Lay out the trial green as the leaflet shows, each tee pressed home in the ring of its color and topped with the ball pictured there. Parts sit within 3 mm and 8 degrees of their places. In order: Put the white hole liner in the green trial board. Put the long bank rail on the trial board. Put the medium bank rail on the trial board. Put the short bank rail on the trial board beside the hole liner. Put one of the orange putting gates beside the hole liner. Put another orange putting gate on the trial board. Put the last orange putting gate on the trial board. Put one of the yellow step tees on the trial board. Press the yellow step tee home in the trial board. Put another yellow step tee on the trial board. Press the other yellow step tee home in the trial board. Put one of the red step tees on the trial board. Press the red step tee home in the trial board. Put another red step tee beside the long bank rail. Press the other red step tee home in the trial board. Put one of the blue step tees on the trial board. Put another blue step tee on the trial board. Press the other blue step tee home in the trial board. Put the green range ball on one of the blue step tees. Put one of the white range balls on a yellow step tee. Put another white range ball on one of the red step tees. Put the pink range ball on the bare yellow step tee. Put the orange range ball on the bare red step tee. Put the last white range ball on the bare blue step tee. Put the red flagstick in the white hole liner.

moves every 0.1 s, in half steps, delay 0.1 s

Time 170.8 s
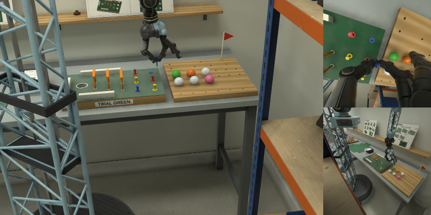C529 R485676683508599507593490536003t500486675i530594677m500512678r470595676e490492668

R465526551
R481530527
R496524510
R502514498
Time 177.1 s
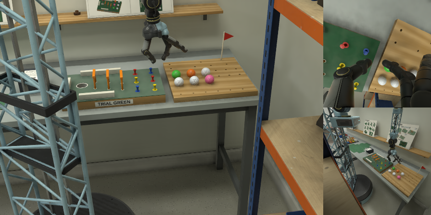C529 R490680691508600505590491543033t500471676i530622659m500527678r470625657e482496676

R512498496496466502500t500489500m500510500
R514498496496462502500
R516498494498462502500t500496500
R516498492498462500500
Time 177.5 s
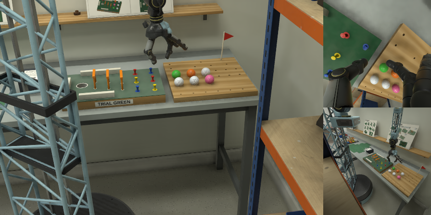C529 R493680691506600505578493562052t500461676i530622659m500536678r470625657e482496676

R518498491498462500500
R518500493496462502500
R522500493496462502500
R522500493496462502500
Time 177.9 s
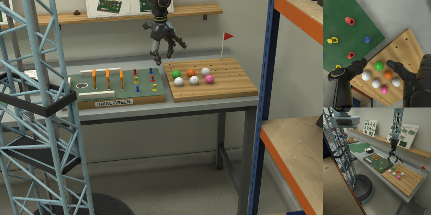C529 R496680689504600504558495582053t500461676i530622659m500537678r470625657e485495674

R522502491498462500500
R520502491498462500500
R520502493498464502500
R520502495496464502500
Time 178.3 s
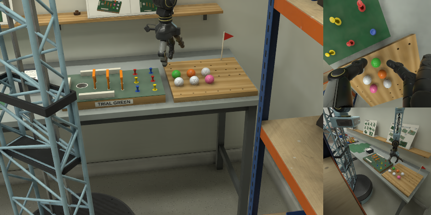C529 R501680687503600503532496595053t500461676i530622659m500537678r470625657e487496672

R516504492496462502500
R514504494498462500500
R514502494498464500500
R512502496498466500500
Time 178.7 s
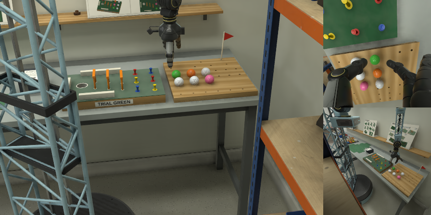C529 R504681686501600501506499600053t500461676i530622659m500537678r470625657e490497670

R510504496498470502500
R518516493498482502500
R528528489
R524532491
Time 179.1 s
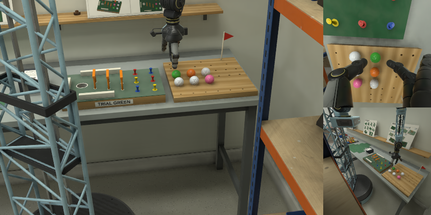C529 R508683684500600500488500599053t500461676i530622659m500537678r470625657e492499668

R510528496
R502514500
R498506500
hold
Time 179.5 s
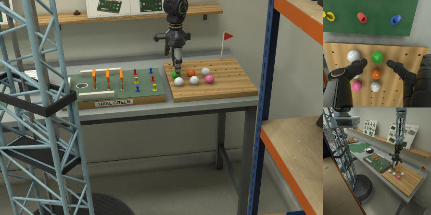C529 R510688684500600500488500599053t500461676i530622659m500537678r470625657e495505667

hold
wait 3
R500508500
R500518500
R500534500
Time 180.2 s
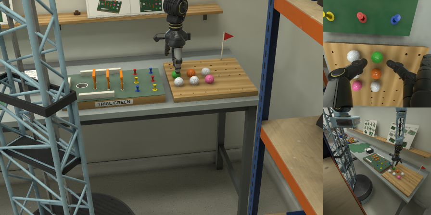C529 R510689684500600500488500599053t500461676i530622659m500537678r470625657e495507667

R500542500t500502500i500502498m500498500
R498536498t500506500m500494500
R500522500t500509500m500491500
R500510500t500506500i500503497m500494500
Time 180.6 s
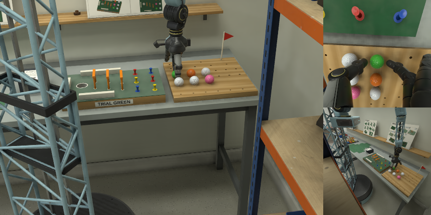C529 R510696684500600499488501599047t500464676i530621660m500534678r470625657e495513668

R500504500t500506500m500494500
Rt500502499m500496499
Rt500505498i500502499m500492497r500496504
Rt500508498i500497502m500487496r500493506
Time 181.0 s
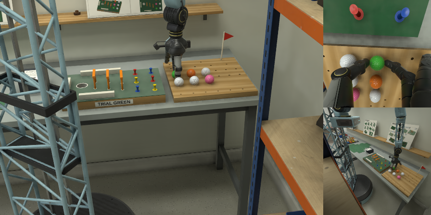C529 R510697684500600500488500599039t500467676i530621661m500530679r470625657e495514668

Rt500509498i500493505m500486496r500493506
Ri500492506r500492506
Ri500492506r500492506
R500498500i500492505r500492506
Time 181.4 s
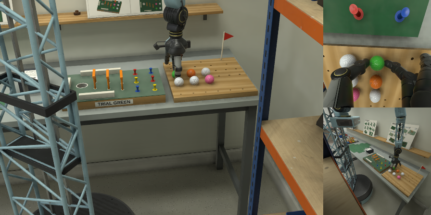C529 R510697684500600500488500599038t500468676i530614665m500529678r470616664e495514668

R500488500i500492505r500492505
R498476498i500492505r500492505
R486458488i500492505r500492505
R469448471i500492504r500492505
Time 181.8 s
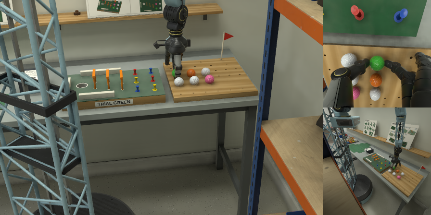C529 R510694683500600500488500599038t500468676i530605672m500529678r470606671e495509668

R447446453
R432454438
R422466430i500496502
R420474428
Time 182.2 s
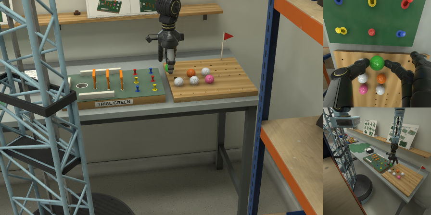C529 R498683673500600500488500599038t500468676i530598675m500529678r470599675e492498668

R418480426e492482502
R416484426e494492502
R416492424e496504506
R418498426e496518510
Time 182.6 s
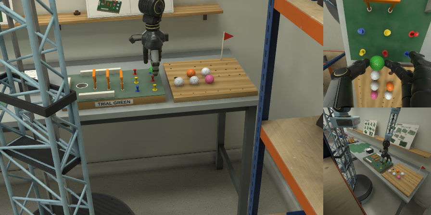C529 R481679657500600500488500599038t500468676i530594677m500529678r470599675e491496668

R430510436e502534508
R443522448
R469526471
R486526490
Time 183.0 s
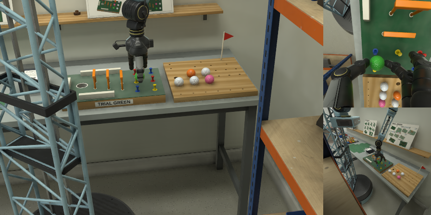C529 R468682645500600500488500599038t500468676i530594677m500529678r470599675e491503670

R500516500
R500506500
hold
hold
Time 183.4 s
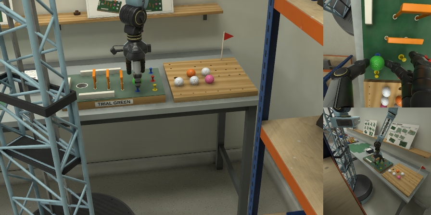C529 R467685645500600500488500599038t500468676i530594677m500529678r470599675e492505671

hold
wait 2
R500502502
R500504502t500507498m500490497
R500506502t500502499m500497499
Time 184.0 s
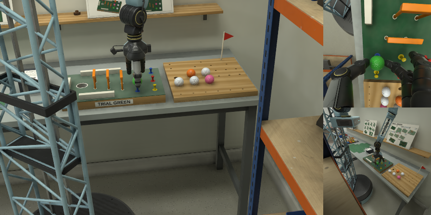C529 R467685645500600500488500599038t500468676i530594677m500529678r470599675e492505671

R500506500t500499500m500501500
hold
R500502500t500499500
Rt500499500m500501500
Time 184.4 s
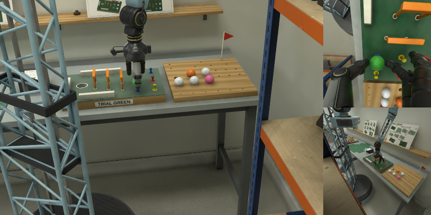C529 R467686645500600500488500599041t500467676i530594677m500531678r470599675e491507671

Rt500497500m500503500
Rt500493500i500510495m500507500r500508495
Rt500494500i500517491r500514491
R500494500t500496500i500523486m500504500r500519487
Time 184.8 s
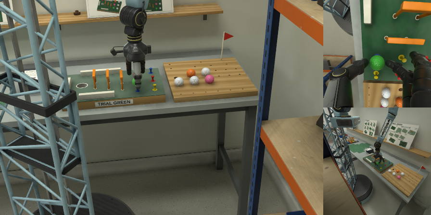C529 R467686645500600500488500599049t500463676i530599674m500535678r470603673e491507671

R500484500i500519487r500515489
R510472502r500512491
R530464511i500507494r500507494
R555466522
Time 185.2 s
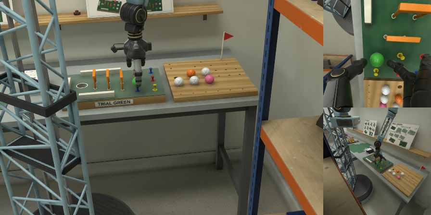C529 R470681646500600500488500599054t500460676i530622660m500538678r470624658e491501669

R583478534i500503497r500501499
R599490541500500500500
R605500543i500502498r500503497
R605508543i500504497r500504496
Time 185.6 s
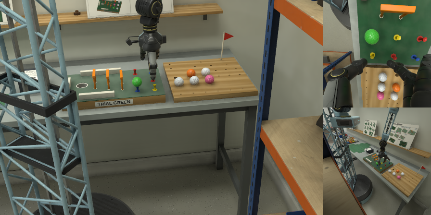C529 R489679654500600500488500599054t500460676i530622660m500538678r470622660e496494663

R605512545
R597520541i500502498
R583528532
R559532522
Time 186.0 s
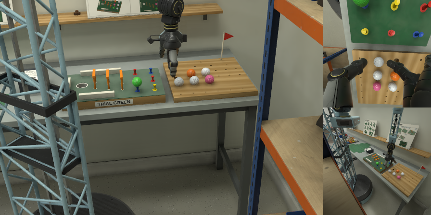C529 R508683662500600499488501599054t500460676i530625657m500538678r470621660e501498657

R532530513
R510522504
hold
R498502500
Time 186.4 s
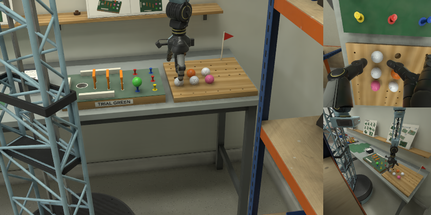C529 R513687664500600500488500599054t500460676i530625657m500538678r470621660e503503656

hold
hold
hold
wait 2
R500508500
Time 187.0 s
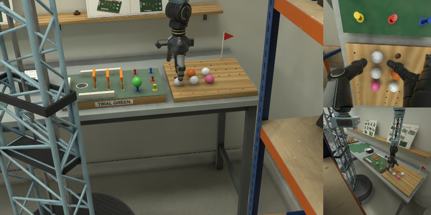C529 R513687664500600500488500599054t500460676i530625657m500538678r470621660e503503656

R500520500
R500534500
R500542500t500502500m500498500r500503497
R500536500t500505500m500495500
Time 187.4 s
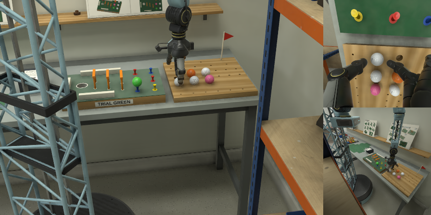C529 R513692664500600500488500599054t500460676i530625657m500538678r470621660e504507657

R498524500t500509500m500491500
R500510500t500506500m500494500r500504496
Rt500504499i500498502m500495499r500503497
Rt500505499i500494505m500492498r500500499
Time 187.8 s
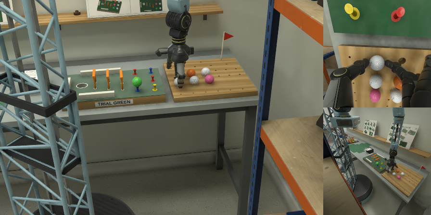C529 R513697664500600500488500599040t500467676i530625657m500531678r470620661e504512657

R500500500t500508498i500493506m500487496r500496503
Ri500492506r500494504
Rt500509498i500492506m500487497r500495504
Ri500492506m500488497r500497502
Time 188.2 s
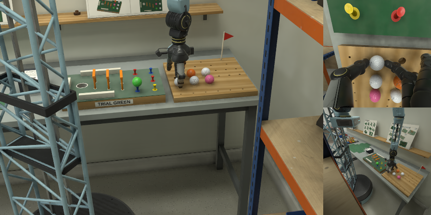C529 R513697664500600500488500599038t500468676i530617663m500529677r470610669e504512657

Ri500492505
R500498500i500492505r500499500
R500490500i500492505r500497502
R496478498i500492505r500495503
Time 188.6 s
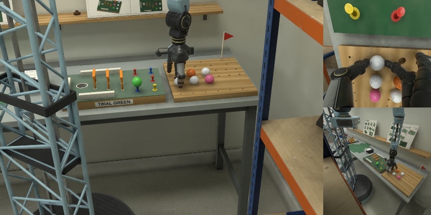C529 R513696664500600500488500599038t500468676i530606671m500529678r470608670e504512657

R482460490i500492505r500495503
R467446479
R443442466
R425448456i500499500r500498501
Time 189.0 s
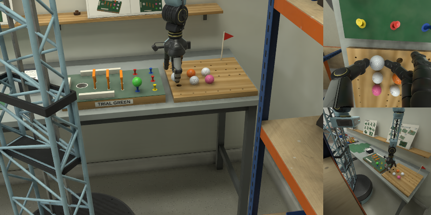C529 R506686660500600500488500599038t500468676i530598675m500529678r470603673e502501658

R415460448
R417470448e486478508
R429490456i500498500r500498501
R447512467
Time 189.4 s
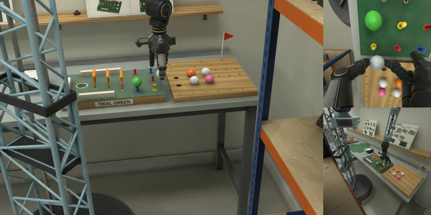C529 R491680650501600500488500599038t500468676i530598675m500529678r470602674e499496659

R471524481i500497501r500498501
R490524494
R498516500
hold
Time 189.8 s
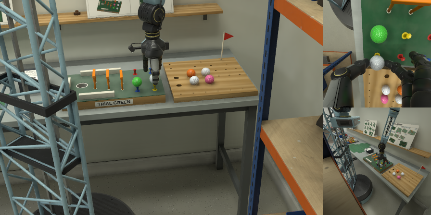C529 R486684647500600500488500599038t500468676i530595676m500529678r470600674e499500661

R500500500r500498501
hold
hold
hold
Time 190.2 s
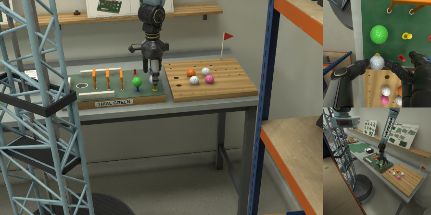C529 R486685647500600500488500599038t500468676i530594676m500529678r470598675e499501661

hold
R502502502
R502504502t500507499m500491498
R502506500t500502499m500497499
R500508500t500499500m500501500
hold
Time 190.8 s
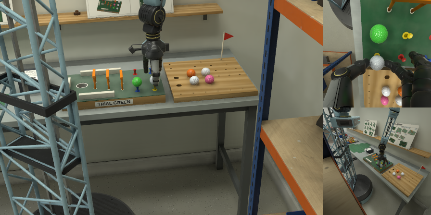C529 R486686647500600500488500599039t500468676i530594676m500530678r470598675e499503661

Rt500499500
Rt500499500m500501500
Rt500496500m500503500
Rt500493500i500510495m500507500r500509495
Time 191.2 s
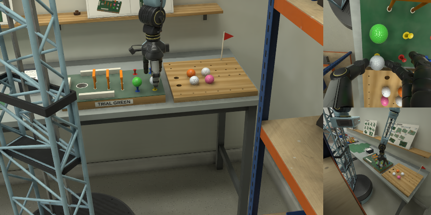C529 R486686647500600500488500599042t500466676i530594676m500531678r470598675e499503661

Rt500494500i500517491m500506500r500515491
R500498500i500517491r500516490
R500488500t500499500i500516489m500501500r500513490
R502478500i500514489r500511491
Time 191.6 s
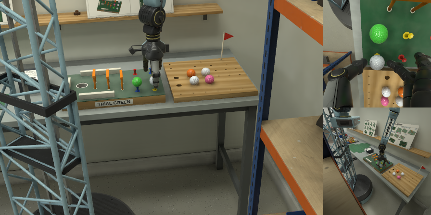C529 R486686647500600500488500599054t500460676i530611668m500538678r470613666e499502661

R518468510i500511491r500509492
R535466525r500507495
R563472544
R580484556i500502499
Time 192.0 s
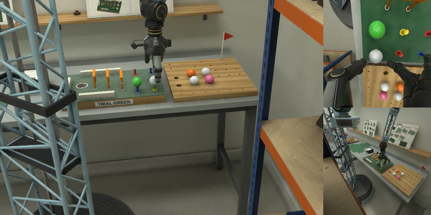C529 R491680651500600500488500599054t500460676i530623658m500538678r470624657e498494659

R592494563
R594498563
R594502563
R594504563
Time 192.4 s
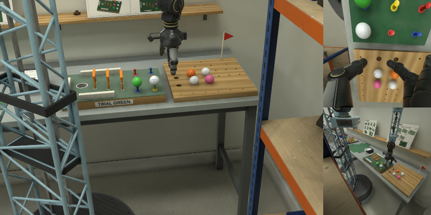C529 R507678662500600500488500599054t500460676i530625657m500538678r470624657e500494657

R592506563
R592508565
R592512563
R590514561
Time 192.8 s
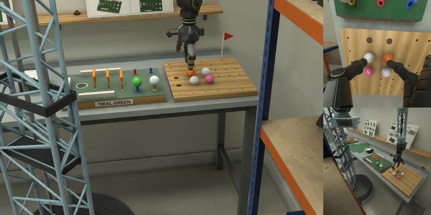C529 R529680677500600499488501599054t500460676i530625657m500538678r470624657e504501654

R577522552
R561528542e506554506
R535528525
R516524512
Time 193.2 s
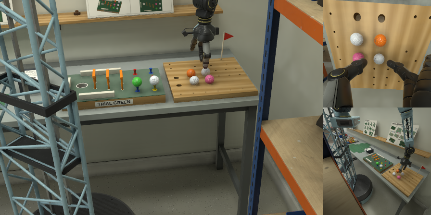C529 R543684686499600499488501599054t500460676i530625657m500538678r470624657e506510654

R502516502
hold
hold
hold
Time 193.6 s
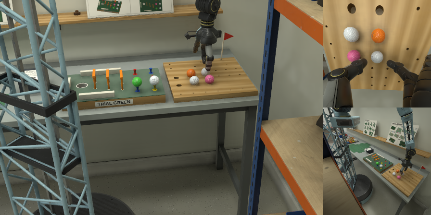C529 R545687688500600500488500599054t500460676i530625657m500538678r470624657e506514655

hold
hold
hold
R500508500
R500520500
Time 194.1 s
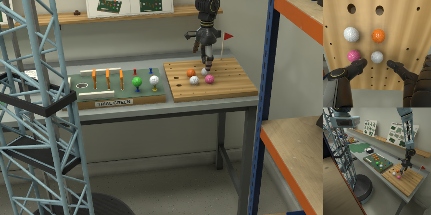C529 R545687688500600500488500599054t500460676i530625657m500538678r470624657e506514655

R498534500
R500542502t500502500m500499500
R500536502t500505500m500495500
R500524500t500508500m500492500
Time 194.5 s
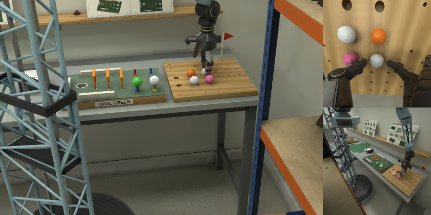C529 R545696688500600500488500599051t500462676i530625657m500536678r470624657e507522655

R500510500m500494500
Rt500503499i500499501m500495499r500499501
Rt500505499i500496504m500492498r500495504
Rt500508498i500492507m500488497r500493506
